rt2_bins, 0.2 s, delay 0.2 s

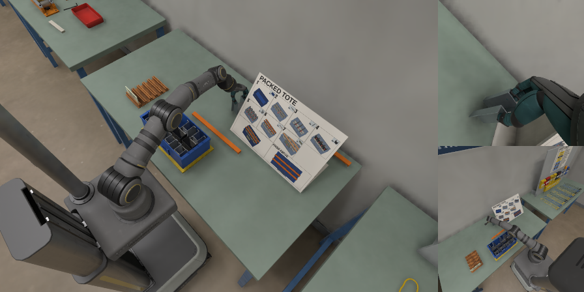R 694 101 82, -4 -17 -98, 96 -28 1, 29, tips 13 18 105, 18 59 106, 3 59 105. Base. Camera 61 -450 1031, 36 39 -85, 74 -67 0

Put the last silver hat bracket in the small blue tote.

0 128 128 133 128 128 128 212 128 128 128 128 128 128 128 128 128 128 128 128
